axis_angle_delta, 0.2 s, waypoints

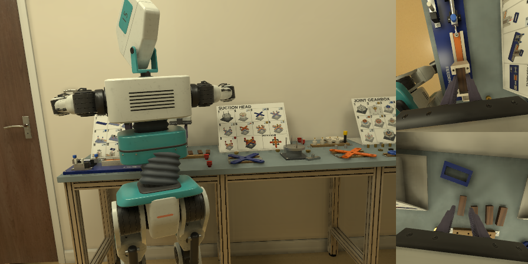R 491 -234 62, 0 0 -100, -38 -93 0, 42. L 363 74 122, 0 1 -100, 95 -31 0, 24. Base. Camera -1137 151 434, 94 -28 -18, -30 -95 -5

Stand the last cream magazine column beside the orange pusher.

right position: 0.0 0.0 0.0; rotation: 0.18 -0.19 0.97 0.4
left position: 0.0 0.0 -1.5; rotation: 0.04 -0.94 -0.33 0.3; gripper: 0.0
base: 0.0 0.0 0.0
